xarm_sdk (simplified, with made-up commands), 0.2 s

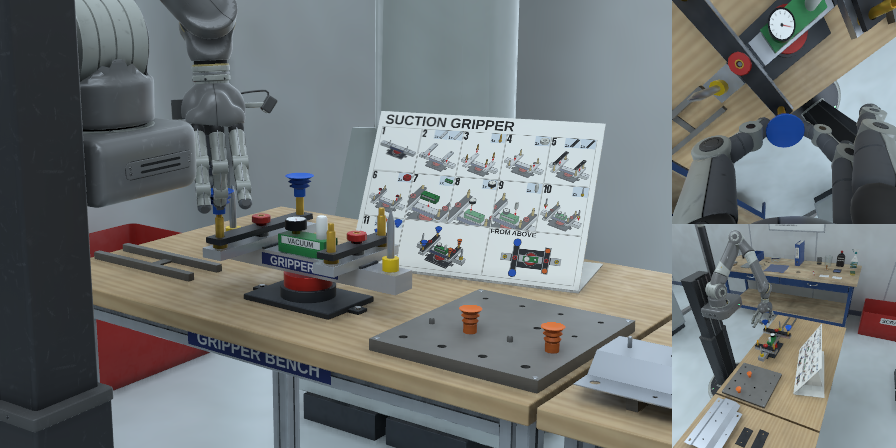R 384 86 184, -6 -9 -99, -67 -73 10, 32, tips 0 -28 175, 30 105 172, 0 27 178, -30 95 176. Base. Camera -924 -1084 555, 79 57 -24, 58 -81 -1
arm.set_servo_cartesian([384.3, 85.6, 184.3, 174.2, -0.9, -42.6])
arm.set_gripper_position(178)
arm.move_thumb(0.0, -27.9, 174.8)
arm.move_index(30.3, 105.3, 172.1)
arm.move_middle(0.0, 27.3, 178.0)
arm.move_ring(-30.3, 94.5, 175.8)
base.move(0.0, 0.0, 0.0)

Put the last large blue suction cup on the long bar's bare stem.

arm.set_servo_cartesian([384.1, 85.6, 182.5, 174.1, -0.9, -42.5])
arm.set_gripper_position(191)
arm.move_thumb(0.0, -30.5, 174.9)
arm.move_index(30.3, 106.3, 171.9)
arm.move_middle(0.0, 28.9, 178.0)
arm.move_ring(-30.3, 94.1, 176.0)
